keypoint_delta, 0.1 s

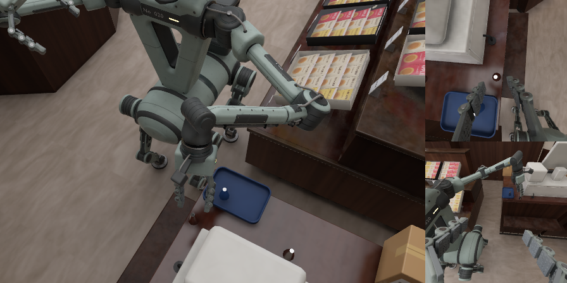R -365 520 639, 75 59 -32, -50 17 -85, 116. L -47 730 292, -7 93 -35, -98 0 18, 51. Camera 1623, 0 85 53, 100 0 0

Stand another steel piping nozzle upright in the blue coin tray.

R500500500 L499507498500500500500500500
